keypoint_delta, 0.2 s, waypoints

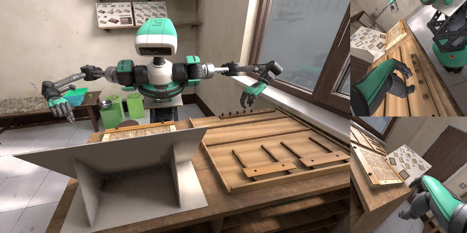R -510 362 642, 35 88 -33, 63 -48 -60, 50, tips 15 2 124, 15 91 125, 6 44 74, -9 40 66, -21 40 59. L 388 394 794, -1 100 -1, 95 1 30, 24, tips 15 -27 124, 23 -67 126, 7 -66 125, -10 -41 66, -21 -39 60. Base. Camera 476, -2 49 87, 100 4 0

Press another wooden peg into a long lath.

R500501500502497498497502503t501501500i500500500m500500500r500500500l500500500 L534505516507500502497501502t500500500i500500500r500500500l500500499 B500499500
